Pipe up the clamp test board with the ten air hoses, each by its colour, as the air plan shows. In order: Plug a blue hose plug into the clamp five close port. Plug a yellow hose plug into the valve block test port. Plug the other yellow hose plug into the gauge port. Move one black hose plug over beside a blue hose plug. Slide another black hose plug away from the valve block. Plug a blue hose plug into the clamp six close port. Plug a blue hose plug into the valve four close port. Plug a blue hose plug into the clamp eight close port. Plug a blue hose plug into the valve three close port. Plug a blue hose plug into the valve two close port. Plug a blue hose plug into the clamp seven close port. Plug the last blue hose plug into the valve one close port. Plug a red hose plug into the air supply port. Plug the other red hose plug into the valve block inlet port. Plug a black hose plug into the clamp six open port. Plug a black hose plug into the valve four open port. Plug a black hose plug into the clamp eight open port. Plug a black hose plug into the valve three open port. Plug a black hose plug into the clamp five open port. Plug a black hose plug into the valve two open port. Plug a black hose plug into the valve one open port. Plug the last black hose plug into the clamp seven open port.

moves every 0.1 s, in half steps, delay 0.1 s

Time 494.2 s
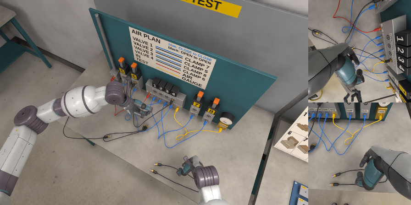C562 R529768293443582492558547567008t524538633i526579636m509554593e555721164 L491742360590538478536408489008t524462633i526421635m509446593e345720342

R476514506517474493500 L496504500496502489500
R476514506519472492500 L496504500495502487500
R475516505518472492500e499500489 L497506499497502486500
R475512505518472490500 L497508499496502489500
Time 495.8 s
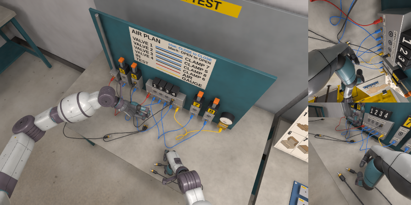C562 R509780301468595500497499600008t524538633i526579636m509554593e553730164 L490745360596506471505400498008t524462633i526421635m509446593e334737337

R495502503504494498500
L500502500
hold
R500500500
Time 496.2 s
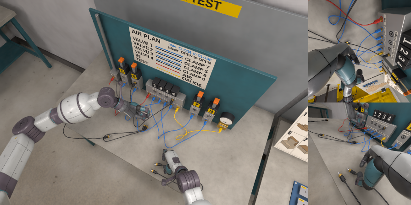C562 R508780302469595500494498600008t524538633i526579636m509554593e553731164 L490745360596504471504400498008t524462633i526421635m509446593e333738336

R498502501
R489508501
R480516502
R473522501502500499500
R472524499e499506503
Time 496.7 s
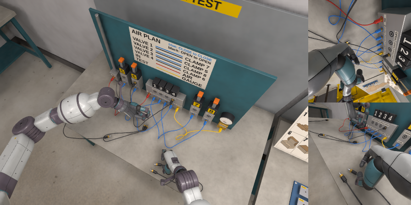C562 R505782302469595500494498600008t524538633i526579636m509554593e552732165 L489745360596504471504400498008t524462633i526421635m509446593e333738336

R483526498
R495524498
R502522499
R502518499
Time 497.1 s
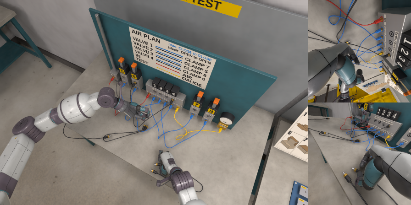C562 R503787302469595501494497600008t524538633i526579636m509554593e552734165 L489745360596504471504400498008t524462633i526421635m509446593e333739336

R500510500
hold
hold
hold
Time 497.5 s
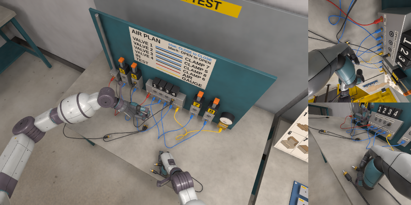C562 R503789302469595501494497600008t524538633i526579636m509554593e552734165 L489745360596504471504400498008t524462633i526421635m509446593e333739336

Rt500503500i500496499
Rt500504500i500494499
Rt500504500
Rt500503500i500495500
Rt500503500i500496500
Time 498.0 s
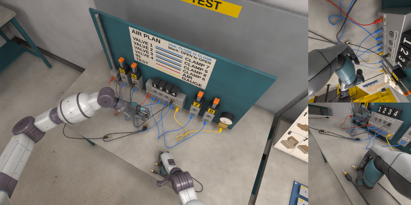C562 R503789302469595501494497600002t524541633i527574635m509554593e552734165 L489745360596504471504400498008t524462633i526421635m509446593e333739336

Ri500499500
Rt500500499i500499499m500500499
Rt501501498i501498498m500500496
hold
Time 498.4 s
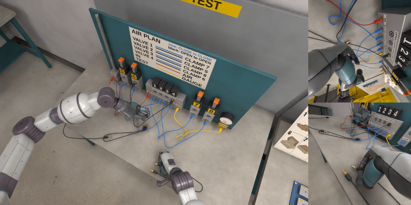C562 R503789302469595501494497600000t524542633i527572635m509554593e552734165 L489745360596504471504400498008t524462633i526421635m509446593e333739336

Rt501503499i501497499m500500496
Rm500500496
R500496500m500500496
R500490500m500500496
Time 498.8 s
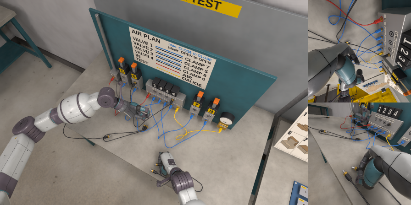C562 R503789302469595501494497600000t524543632i528571635m509554587e552734165 L489745360596504471504400498008t524462633i526421635m509446593e333739336

R500484500i500497499m500500496
R498480501
R498478501m500501497
R498478501
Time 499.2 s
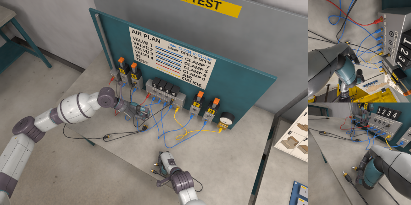C562 R502785302469595501494497600000t524543633i527571635m509554582e552733165 L490745360596504471504400498008t524462633i526421635m509446593e333739336

R500480500
R500480500
R501486502
R501492502
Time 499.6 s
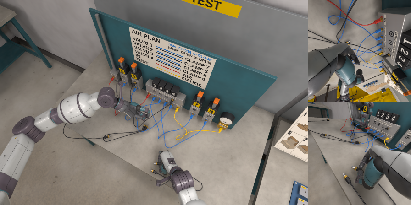C562 R502781302469595501494497600000t524543633i527571635m509555581e553732165 L490745360596504471504400498008t524462633i526421635m509446593e333739336

hold
hold
hold
R504494500498508501500t500505498i501494497
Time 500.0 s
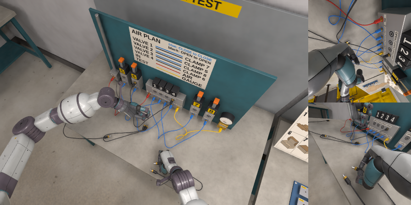C562 R502781302469595501494497600000t524543633i527571635m509555581e553732166 L490745360596504471504400498008t524462633i526421635m509446593e333739336

R512486500496516500500t501509497i502491496
R518480504494526501500t501508497m500500499
R520478507494530501500t501505498i501495497m500501498
R524478510491532500500t500504498i500495497
